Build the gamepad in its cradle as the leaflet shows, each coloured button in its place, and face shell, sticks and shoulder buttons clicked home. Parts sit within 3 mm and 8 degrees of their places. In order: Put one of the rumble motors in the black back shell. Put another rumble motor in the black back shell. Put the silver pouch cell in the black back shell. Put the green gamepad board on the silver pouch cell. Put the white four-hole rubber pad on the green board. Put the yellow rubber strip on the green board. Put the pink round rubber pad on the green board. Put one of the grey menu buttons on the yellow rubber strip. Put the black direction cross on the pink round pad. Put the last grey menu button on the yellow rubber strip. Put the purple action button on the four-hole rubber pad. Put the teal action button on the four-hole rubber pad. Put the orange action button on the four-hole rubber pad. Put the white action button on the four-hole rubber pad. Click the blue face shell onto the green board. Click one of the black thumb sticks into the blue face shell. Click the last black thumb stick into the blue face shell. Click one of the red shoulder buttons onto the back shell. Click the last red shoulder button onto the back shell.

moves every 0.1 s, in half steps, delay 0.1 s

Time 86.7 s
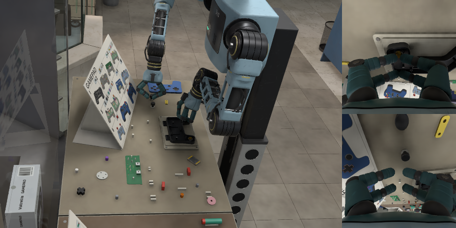C536 R506753624498594466600500495012t519486609i519514609m481514609r481487609e518655703 L539760604466594496510500401006t519511610i519488610m481492608r481508608e566705530

Li500499500m500495500r500504500
Lr500503500
hold
L502496498t500499500
L504490498
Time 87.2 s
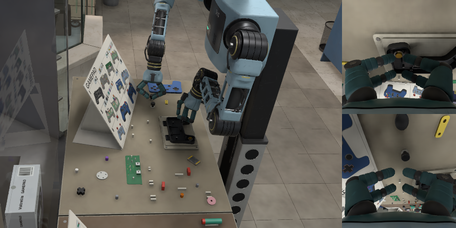C536 R506753624498594466600500495012t519486609i519514609m481514609r481487609e518655703 L539760604466594496510500401013t519515610i519486609m481487609r481513609e566705530

L504486498m500500501
L502482498r500500501
L500486496
L499490492500504500500
L494496481500510498500
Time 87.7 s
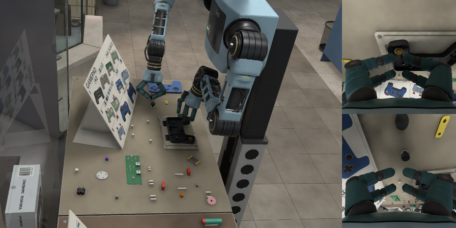C536 R506753624498594466600500495012t519486609i519514609m481514609r481487609e518655703 L539757604466594497510500401012t519514610i519486609m481486609r481514609e566705529

L486498468500518496500
L475500453499528494500
L469502440499536492500t500506500i500495500m500494500r500506500
R502494498 L462502429499542490500i500494500
R502490498 L458500423499546490500
